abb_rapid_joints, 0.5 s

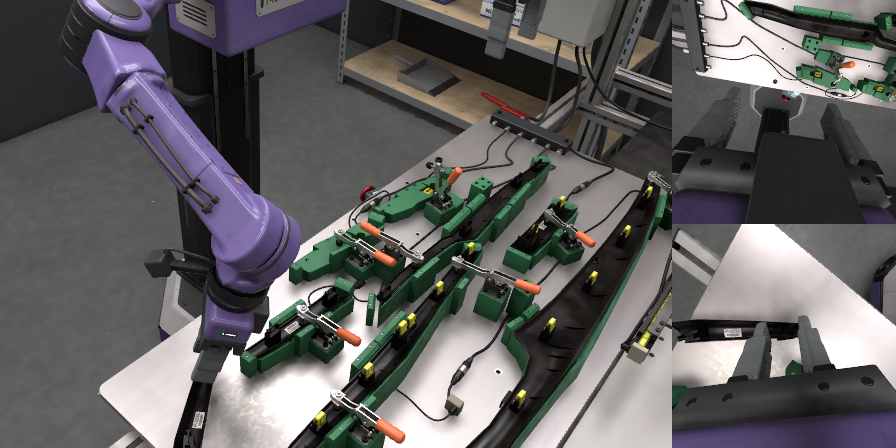R joints 99 56 55 56 66 99 102, 524 -572 33, -22 -22 -95, -73 69 1, 33. L joints 141 -3 34 69 9 -92 61, 552 41 279, 0 0 -100, 0 -100 0, 94. Torso joints 768. Camera 940 -881 682, -46 61 -64, 76 65 7
T_ROB_R: MoveAbsJ [98.7,55.8,55.1,56.3,66.2,98.8,101.7], vmax, fine, tool0;
T_ROB_R: g_MoveTo 32.5;
T_ROB_L: MoveAbsJ [141.4,-2.7,34.0,68.7,8.6,-92.4,60.9], vmax, fine, tool0;
T_ROB_L: g_MoveTo 94.0;
Set_torso [768.2];

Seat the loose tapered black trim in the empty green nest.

T_ROB_R: MoveAbsJ [101.4,56.5,54.3,57.8,65.1,101.0,101.0], vmax, fine, tool0;
T_ROB_R: g_MoveTo 0.1;
T_ROB_L: MoveAbsJ [141.5,-2.7,34.0,68.9,8.5,-92.3,60.9], vmax, fine, tool0;
